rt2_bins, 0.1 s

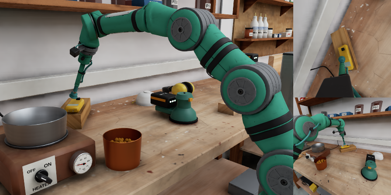R 126 -788 1013, 5 -45 -89, -61 69 -39, 40. Camera 648 138 1276, -69 -68 -25, -70 71 1

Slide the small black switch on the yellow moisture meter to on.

0 123 123 130 116 125 123 0
